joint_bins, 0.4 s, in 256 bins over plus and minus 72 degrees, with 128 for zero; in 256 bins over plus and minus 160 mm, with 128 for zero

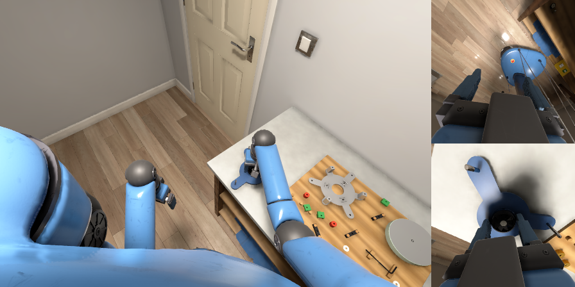R joints -24 23 72 0 -95 12, 530 -11 33, 0 0 -100, 21 -98 0, 58. L joints 21 -23 137 0 -114 -21, 263 287 110, 0 0 -100, 0 -100 0, 94. Torso joints 783. Base. Camera 97 22 836, 53 17 -83, 31 -95 0

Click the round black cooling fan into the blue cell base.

128 128 128 128 128 128 50 128 128 128 128 128 128 255 128 128 128 128
